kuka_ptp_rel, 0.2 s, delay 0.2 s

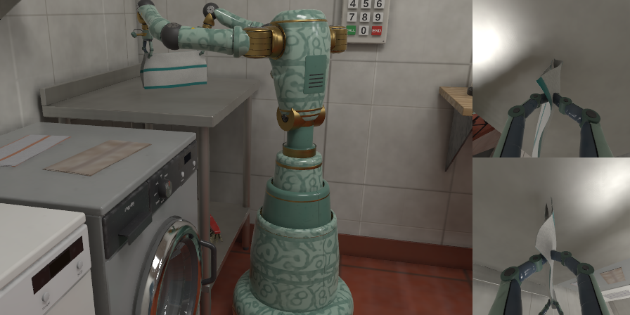R joints 92 -18 -49 41 68 -100 -130, 458 162 1051, -3 33 -94, -100 -8 0, 0, tips 0 -6 93, 0 2 94. L joints 97 56 -68 64 80 -112 -165, 452 383 1051, 0 0 -100, 99 16 0, 0, tips 0 5 93, 0 -4 95. Torso joints 357. Camera -1227 1028 1226, 81 -50 -31, -52 -85 1

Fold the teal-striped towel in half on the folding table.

; hold
